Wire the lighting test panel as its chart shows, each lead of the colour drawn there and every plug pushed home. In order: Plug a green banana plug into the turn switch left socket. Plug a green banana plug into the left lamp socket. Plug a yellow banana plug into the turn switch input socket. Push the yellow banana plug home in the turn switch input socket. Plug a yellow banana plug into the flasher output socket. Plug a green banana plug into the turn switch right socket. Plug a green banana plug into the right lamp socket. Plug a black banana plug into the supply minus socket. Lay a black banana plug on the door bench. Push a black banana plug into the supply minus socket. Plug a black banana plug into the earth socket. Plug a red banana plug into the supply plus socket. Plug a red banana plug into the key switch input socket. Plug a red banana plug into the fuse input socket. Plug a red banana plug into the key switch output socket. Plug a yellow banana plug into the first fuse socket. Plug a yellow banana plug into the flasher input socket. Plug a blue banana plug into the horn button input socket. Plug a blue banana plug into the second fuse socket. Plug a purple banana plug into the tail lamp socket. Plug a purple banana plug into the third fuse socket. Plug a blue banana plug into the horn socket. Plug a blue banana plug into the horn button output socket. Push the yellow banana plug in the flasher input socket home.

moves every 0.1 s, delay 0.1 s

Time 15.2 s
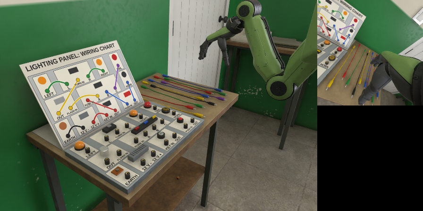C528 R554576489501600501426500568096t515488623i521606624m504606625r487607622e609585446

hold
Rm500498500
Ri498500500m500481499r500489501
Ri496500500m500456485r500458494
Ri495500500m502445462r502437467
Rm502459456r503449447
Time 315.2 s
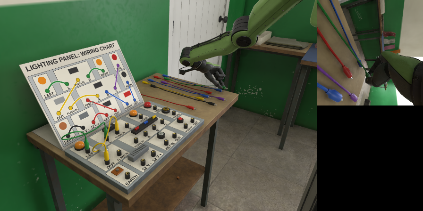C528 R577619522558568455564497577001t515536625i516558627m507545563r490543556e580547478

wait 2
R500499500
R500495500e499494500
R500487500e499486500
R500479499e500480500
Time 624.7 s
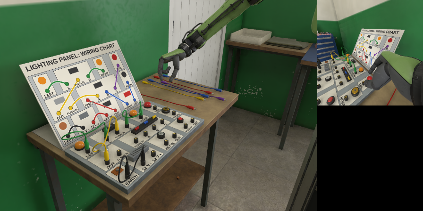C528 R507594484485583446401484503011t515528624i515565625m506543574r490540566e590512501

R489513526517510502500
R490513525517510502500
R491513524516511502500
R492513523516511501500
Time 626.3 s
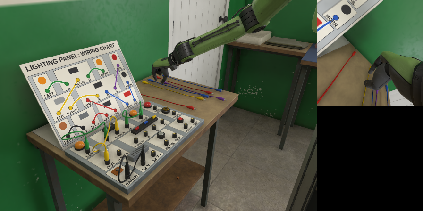C528 R500614527497594533420478556011t515528624i515565625m506543574r490540566e590536489

R507501514504516492500
R507500513503516492500
R507500510502514492500
R507499507501512493500
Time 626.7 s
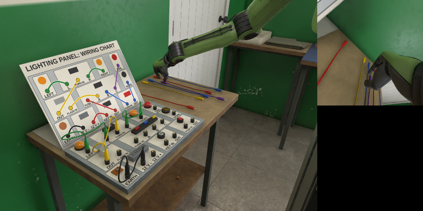C528 R504614533517592536432484572011t515528624i515565625m506543574r490540566e583541485

R506499504501509495500
R504499502501506496500
R502499501
hold
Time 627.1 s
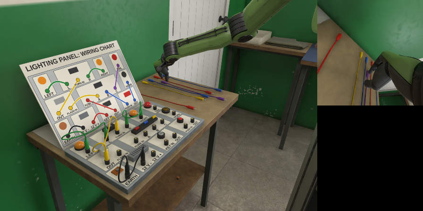C528 R506615535528590534440489579011t515528624i515565625m506543574r490540566e578543482

hold
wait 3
R499500500500500500500
hold
hold
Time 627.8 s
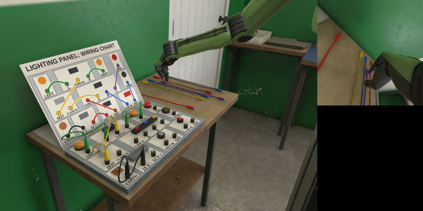C528 R506615535528590534440489579011t515528624i515565625m506543574r490540566e577543482

hold
R502500501500502499500
R504500502500505498500
R506500502500508496500
R508501502499510494500
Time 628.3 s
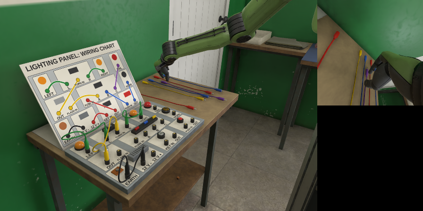C528 R507615536531589532444490582011t515528624i515565625m506543574r490540566e576543481

R511500501498513492500
R514499501498515491500
R515498500497516491500
R517499499497516491500
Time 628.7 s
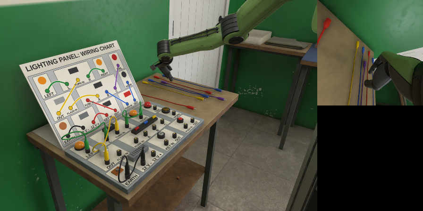C528 R513615536547586522461498592011t515528624i515565625m506543574r490540566e569544478

R518498497496516491500
R518497495496516491500
R519496494496516491500
R520496493496516491500
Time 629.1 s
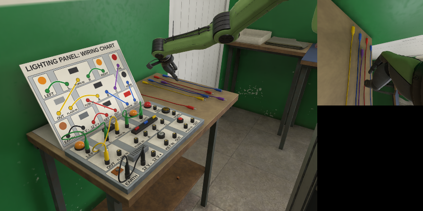C528 R522614535561579504484508598011t515528624i515565625m506543574r490540566e561543475

R520495491496517492500
R520495490496517492500
R520494488496517492500
R520492486497517491500
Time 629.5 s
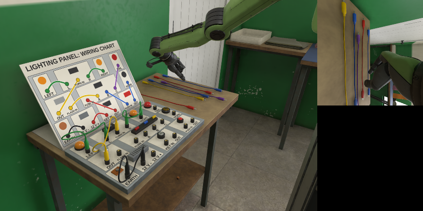C528 R531613530568571482510514598011t515528624i515565625m506543574r490540566e553539474

R519492484497516491500
R519492483497516492500
R518491481498517492500
R517492478499517492500
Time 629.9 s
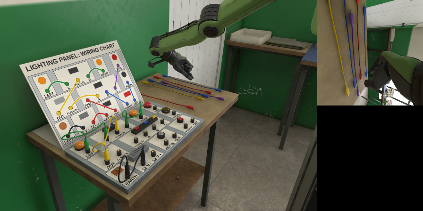C528 R540609523569562462536516592011t515528624i515565625m506543574r490540566e548537473

R513495471500516492500
R508499464501515492500
R498505458502512492500
R490510455503509494500
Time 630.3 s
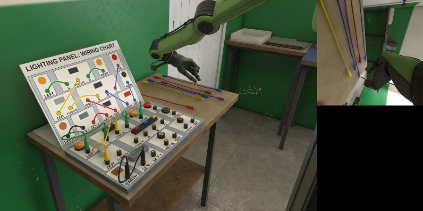C528 R544608509565554447558510581011t515528624i515565625m506543574r490540566e543533470

R485514457503505497500
R485514462503501499500
R487513469
R489510476501499501500
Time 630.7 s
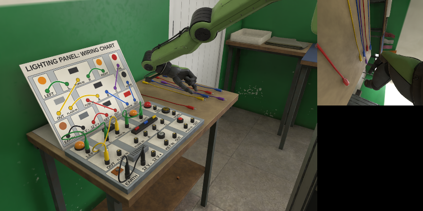C528 R538614492565554446563503578011t515528624i515565625m506543574r490540566e539538461

R492507484501499502500
R495504491
hold
hold
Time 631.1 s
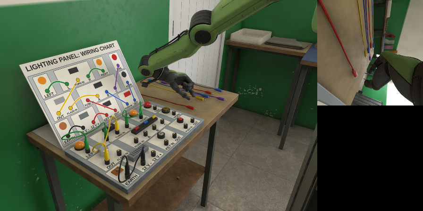C528 R535616486564555447562504579011t515528624i515565625m506543574r490540566e538540457

hold
R500500500
R500501500
R500502500501500500500
R500505500502499501500
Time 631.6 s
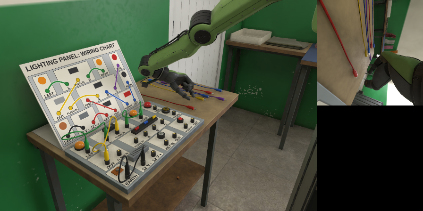C528 R535616486564556447562504579011t515528624i515565625m506543574r490540566e537540457

R500510500504497502500
R500515499505496503500
R500516499505496504500
R500514499505497504500
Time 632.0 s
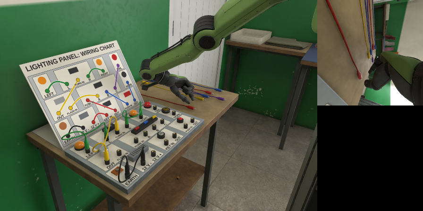C528 R535621486564561453558501581011t515528624i515565625m506543574r490540566e541543456

R500512500504498503500
R500511500502499503500
R499509500501500502500
R499507500501500502500
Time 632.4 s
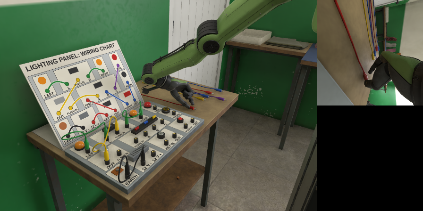C528 R535626486562566458556500583011t515528624i515565625m506543574r490540566e544547455

R500504500
R501502500501500501500
R501501499
hold
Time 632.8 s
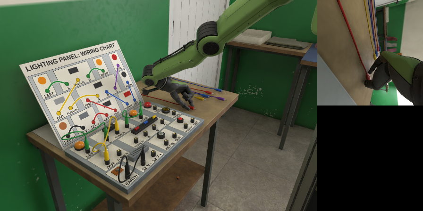C528 R535628487561567459556500583011t515528624i515565625m506543574r490540566e544548455

hold
Rt500500501
hold
R500501499
R500501499500500501500t501504500i500496500
Rt501506500i501495500
R500501499t501506500i501494500
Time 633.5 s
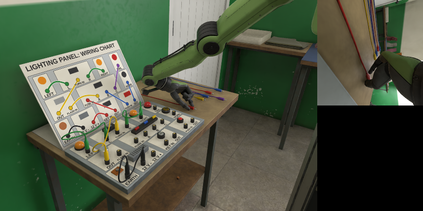C528 R535628486561568459556500583010t514529625i515565626m506543574r490540566e544548454

Rt501506500i501493500
Rt501506499i501492499
Rt500506499i501491499
Rt500502500i501494499
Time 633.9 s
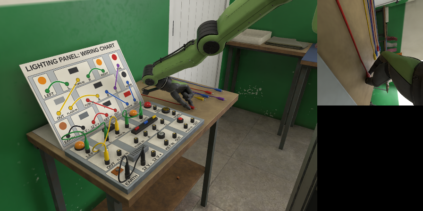C528 R535628486561568459556500583002t515536625i515562627m506544574r490540566e544547454

Rt501511496i503485495m500500499r500500499
Rt503521491i505475489m500500497r500500497
Rt504528487i506469485
Rm500500497r500500497
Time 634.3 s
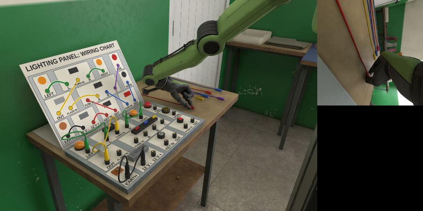C528 R535628486561568459556500583000t515537624i515559626m506544573r490540565e544547454

Rm500500497r500500497
Rm500500497
Rm500500497r500500497
hold
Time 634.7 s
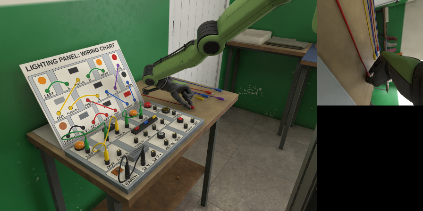C528 R535628486561568459556500583000t515538624i516559626m506544569r490540561e544547454

Rm500500497r500501497
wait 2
R499500499m500500497r500501498
R498498500500501500500
R498494501500502499500
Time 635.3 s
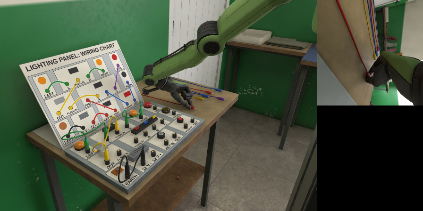C528 R535628486561568459556500583000t515538624i516559626m506544565r490542556e544547454

R498490502499502498500t502520492i504478491m500501498r500501499
R499488502499502497500t501512496i502485495
R499487502500503497500
R498489502500503498500
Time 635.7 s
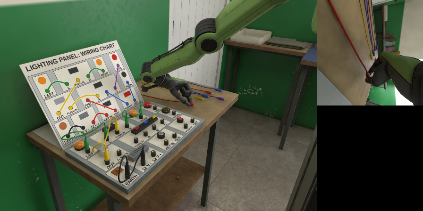C528 R534624487562566456559499581000t515537624i516559626m506545562r490543555e542546455

R499493501
R500497500
hold
hold
R501499500
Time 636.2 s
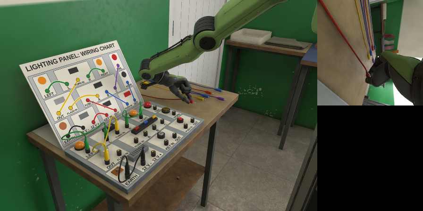C528 R534621487562565455560498580000t515537624i516559626m506545562r490543555e541544456

R500495500e500496500
R500487500500500500500e500487500
R500479500e500480500
R501474499e501478501
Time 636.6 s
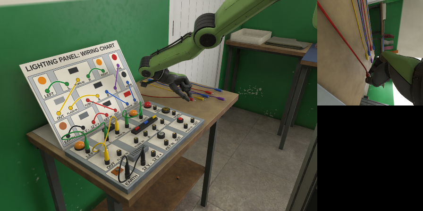C528 R534617487562565455560498580000t515537624i516559626m506545562r490543555e541542456

R501472499e502478501
R501473499e501478501
R501476499e500477500
R501481499e498476499
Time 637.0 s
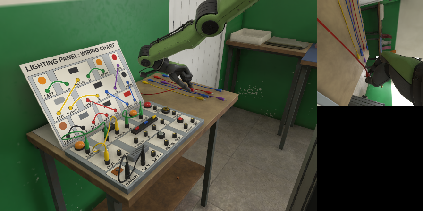C528 R534606487562564455560497580000t515537624i516559626m506545562r490543555e542532456

R501489499
hold
hold
hold
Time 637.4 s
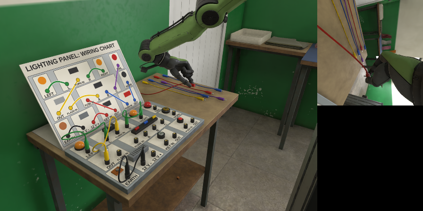C528 R534602487562565455560498580000t515537624i516559626m506545562r490543555e541525456

hold
hold
hold
R500500501499499500500
R499500502498497500500
